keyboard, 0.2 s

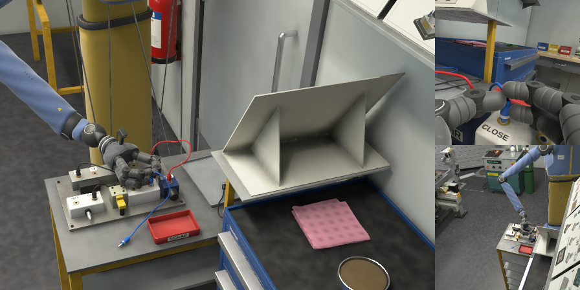R -127 1027 1294, 74 6 -67, -66 -8 -74, 0, tips 0 -13 160, 15 3 159, -15 12 160. Base. Camera 1116, 4 57 82, 100 -6 0

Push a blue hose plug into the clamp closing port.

> d1 f2 s1
